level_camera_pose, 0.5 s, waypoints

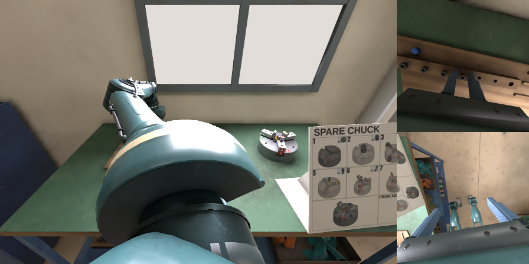R 451 157 -81, 0 100 0, 18 0 -98, 110. L -219 441 687, 0 100 0, 100 0 -3, 26. Base. Head 80 34. Camera 489, 0 56 83, 100 0 0
R613539230500600500518500402110 L445610422500600500600500497026 B500500500 E500500

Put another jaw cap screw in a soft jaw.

L445609422500600500600500497007
